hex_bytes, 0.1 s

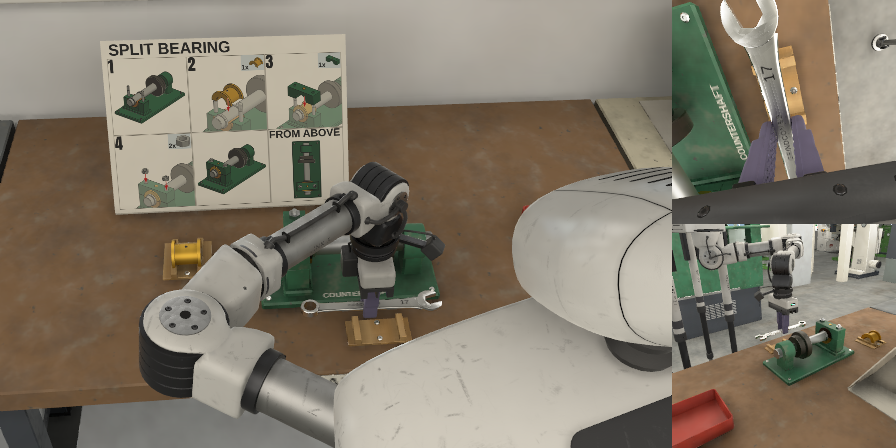R 78 958 852, 0 100 0, 10 0 -99, 17. Camera 1908, 2 68 73, 100 -3 0

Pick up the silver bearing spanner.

79D7FF7AB8017FF7E1FFB
